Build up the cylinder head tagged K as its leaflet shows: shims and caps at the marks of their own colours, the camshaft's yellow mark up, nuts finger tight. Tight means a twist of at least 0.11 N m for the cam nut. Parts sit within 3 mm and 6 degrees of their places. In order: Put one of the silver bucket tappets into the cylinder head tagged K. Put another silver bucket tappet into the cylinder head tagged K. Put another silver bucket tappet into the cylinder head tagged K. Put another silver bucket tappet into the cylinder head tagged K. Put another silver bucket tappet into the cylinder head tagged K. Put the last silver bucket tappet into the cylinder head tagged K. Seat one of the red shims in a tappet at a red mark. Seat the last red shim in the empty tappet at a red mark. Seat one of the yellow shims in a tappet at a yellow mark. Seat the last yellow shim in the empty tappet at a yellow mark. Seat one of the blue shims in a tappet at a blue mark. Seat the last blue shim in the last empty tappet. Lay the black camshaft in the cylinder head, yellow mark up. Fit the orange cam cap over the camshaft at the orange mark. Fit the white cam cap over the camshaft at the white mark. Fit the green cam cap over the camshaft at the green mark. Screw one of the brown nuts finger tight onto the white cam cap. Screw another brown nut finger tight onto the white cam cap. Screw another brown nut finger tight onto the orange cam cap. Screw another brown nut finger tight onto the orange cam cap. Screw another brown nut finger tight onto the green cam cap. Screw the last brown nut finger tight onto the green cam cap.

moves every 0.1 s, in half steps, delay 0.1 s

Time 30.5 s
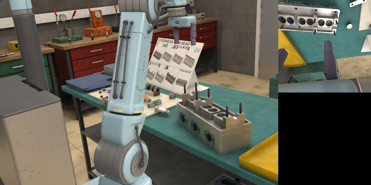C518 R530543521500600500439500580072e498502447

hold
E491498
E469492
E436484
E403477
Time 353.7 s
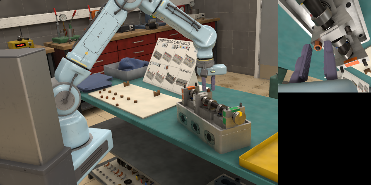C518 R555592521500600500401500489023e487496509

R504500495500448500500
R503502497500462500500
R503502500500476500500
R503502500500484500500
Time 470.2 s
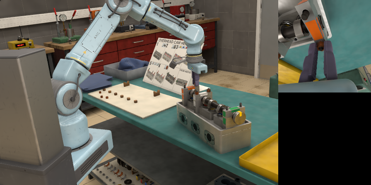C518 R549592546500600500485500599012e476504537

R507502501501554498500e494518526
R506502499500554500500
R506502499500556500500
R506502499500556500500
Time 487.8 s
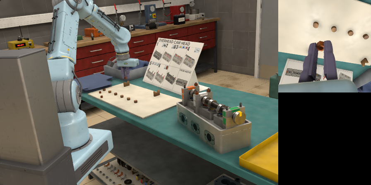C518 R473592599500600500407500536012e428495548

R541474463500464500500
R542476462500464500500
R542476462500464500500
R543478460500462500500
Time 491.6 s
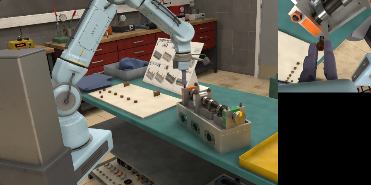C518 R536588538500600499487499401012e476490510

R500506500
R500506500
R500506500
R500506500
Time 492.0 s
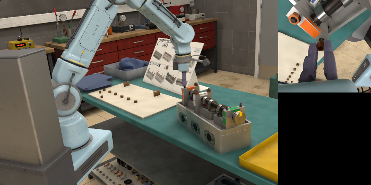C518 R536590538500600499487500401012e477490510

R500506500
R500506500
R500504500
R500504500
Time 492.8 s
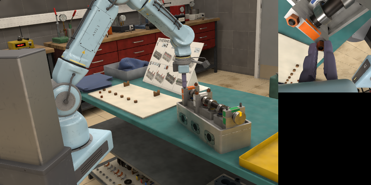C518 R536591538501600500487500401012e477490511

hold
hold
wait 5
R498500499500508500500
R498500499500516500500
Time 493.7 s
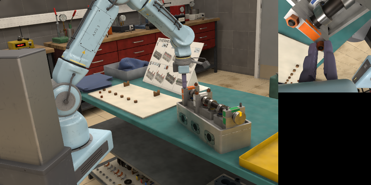C518 R536591538501600500484500401012e477491511

R497500500500526500500
R497500500500534500500
R497500500500544500500
R497500500500552500500
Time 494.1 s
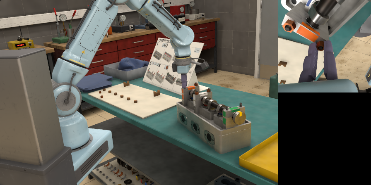C518 R536592538500600500460500408012e476491513

R496500502500556500500
R496500502500556500500
R496500502500556500500
R497500503500554500500
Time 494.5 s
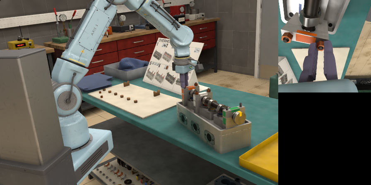C518 R535592539500600500426500433012e474491516

R497500503500556500500
R497500503500556500500
R499500502500556500500
R500500503500554500500e489504522
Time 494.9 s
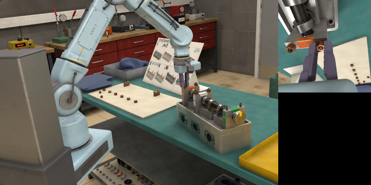C518 R535592539500600500405500469012e473491520

R500498503500554500500e488506524
R500498503500554500500e489504522
R500498503500554500500
R500498503500556500500
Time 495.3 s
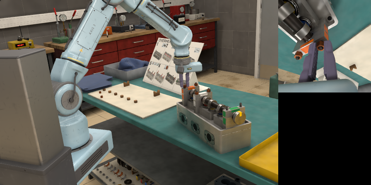C518 R535592540500600500400500510012e471493525

R500498503500554500500
R502498501501554498500
R502498501501554498500
R503498503500556500500
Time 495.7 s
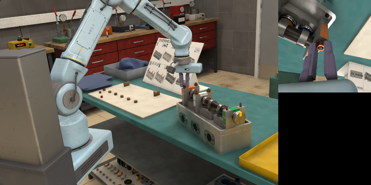C518 R535592540500600500413500549012e469494529

R502498501500556500500
R502498501500554500500
R502498501500554500500e490514528
R502498501500556500500
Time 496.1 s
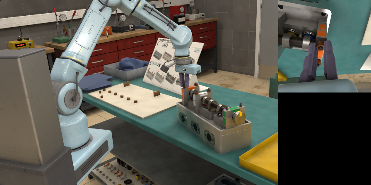C518 R536592541500600500441500581012e467496534

R502498501500554500500
R503498500500554500500
R503498500500554500500
R503498500500556500500
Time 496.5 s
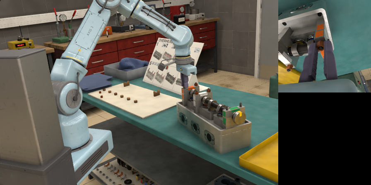C518 R537592541500600500479500598012e466499539

R503498500500554500500
R504498498500554500500
R504498498500554500500
R504498498500556500500
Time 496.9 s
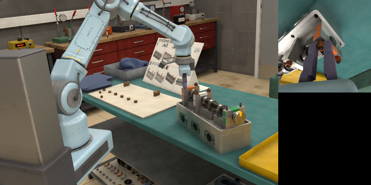C518 R537592541500600500520500598012e465502543

R504498498500554500500e493522528
R503498497500554500500
R503498497500554500500
R503498497500554500500
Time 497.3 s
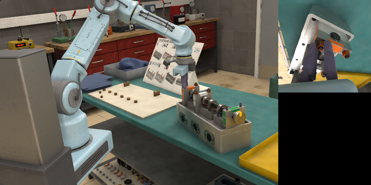C518 R538592540500600500558500581012e464507549

R503498497500554500500
R503498497500556500500
R501498496500556500500
R501498496500554500500
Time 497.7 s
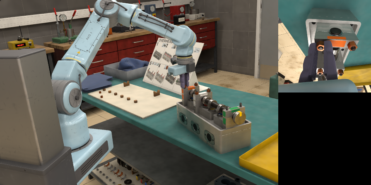C518 R538592540500600500586500551012e463511553

R501498496500554500500e497528526
R501498496500556500500
R501498496500554500500
R501498496500556500500
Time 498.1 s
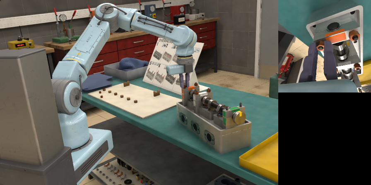C518 R538592539500600500599500511012e462517559

R499498494500554500500
R498498496500556500500
R498498496500556500500
R498498496500556500500
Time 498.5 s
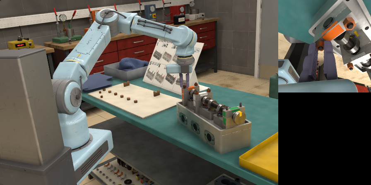C518 R538592539500600500595500470012e462523562

R498498496500554500500e499534520
R498498496500554500500
R498498496498556499500
R497498497500554500500
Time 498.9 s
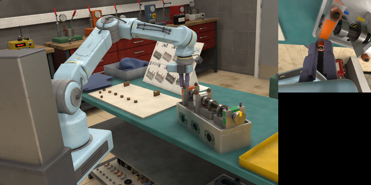C518 R538592538500600500574500433012e462530567

R497498497500554500500
R497498497500554500500
R497498497500554500500
R497498497500554500500
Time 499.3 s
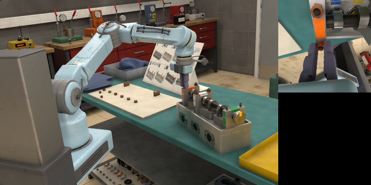C518 R537592538500600500541500409012e462536569

R496498499500554500500
R496498499498554499500
R497498500498548499500
R497498500500540500500
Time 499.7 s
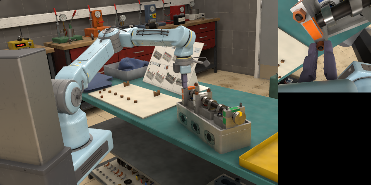C518 R536592538500600499503499400012e462542572

R498498499501528498500e502522507
R498498499501520498500
hold
R500498500500504500500
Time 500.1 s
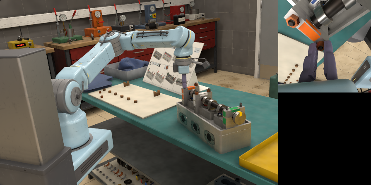C518 R536592538500600500487500401012e462546573

hold
hold
R500498500500498500514
R500498500500498500511
R500498500500500500500
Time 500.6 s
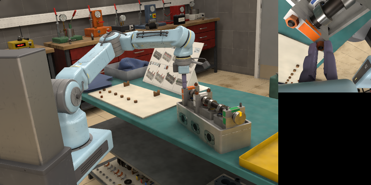C518 R536592538500600500487500401018e462546573

hold
hold
R500500497
R501498493500496500500
R502498491500482500500
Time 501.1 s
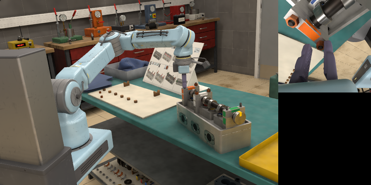C518 R536591538500600500487500401023e463545572

R504498495500464500500
R506500499500442500500
R507500501500424500500
R509500502500406500500
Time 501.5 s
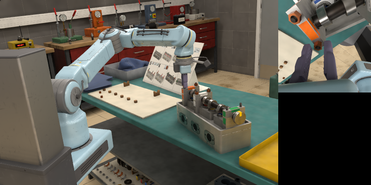C518 R537591537500600500520500402023e463538570

R509498505500394500500
R508498506500388500500e500444472
R505498509500386500500
R504500511498386499500
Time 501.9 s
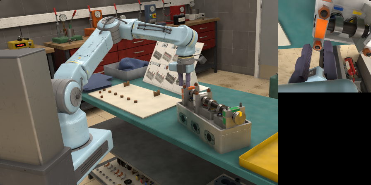C518 R539591538500600500584500446023e463525563

R502500510498390499500
R501500511499388502500
R500498510499388502500e503452461
R495498509500390500500e502456463
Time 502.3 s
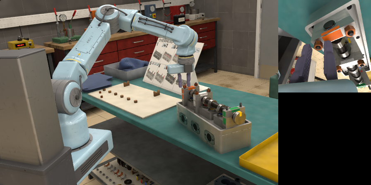C518 R539591540500600500596500528023e463514555

R492500509500390500500
R492500506500388500500
R491500505500388500500
R489498504498390499500
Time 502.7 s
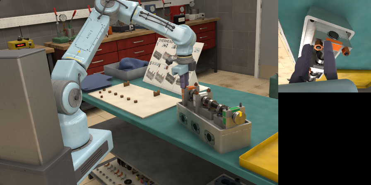C518 R538591541500600501543499590023e465504545

R489498501498390499500e505468460
R488500498500390500500
R490500497499388502500
R491498495500390500500
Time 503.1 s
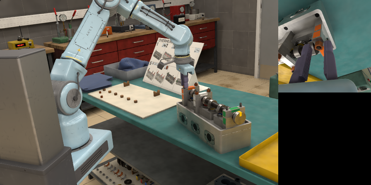C518 R535591542500600500461500592023e466497535

R492500494500388500500
R493500489500386500500
R496500489498388499500e512484461
R498498490500388500500e512488463
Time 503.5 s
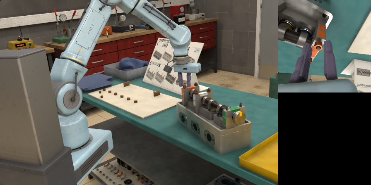C518 R534591540500600500405500531023e469492525

R499500492500388500500
R503500487500390500500
R503500490500388500500
R506500492500398500500
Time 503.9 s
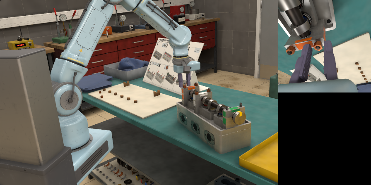C518 R534591538500600500414500449023e473490516

R508500494500412500500
R507500495500424500500
R505500497500438500500
R504502501500452500500
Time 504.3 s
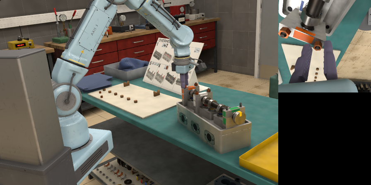C518 R535591537500600500462500408023e476490511

R505502504500464500500
R503502503500476500500
R502502501500486500500e502502504
R500502503
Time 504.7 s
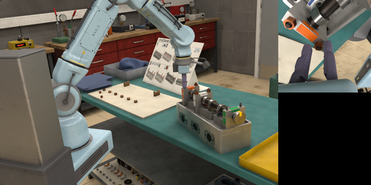C518 R536591537501600500485500401023e478490510

R501502506
hold
hold
hold
